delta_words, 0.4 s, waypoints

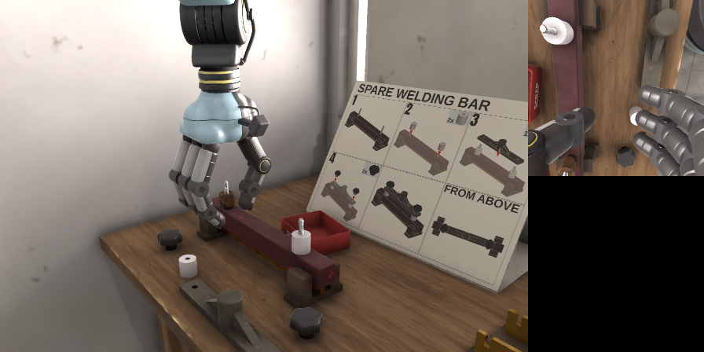R -67 290 705, 0 100 -1, -82 -1 -58, 45, tips 0 -35 176, 30 32 178, 0 33 178, -30 33 178. Camera 426, -1 33 94, 100 3 0

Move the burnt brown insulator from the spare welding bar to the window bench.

R left 15 up 4 away 138 tipaway 0 close 1t500500500i500500500m500500500r500500500
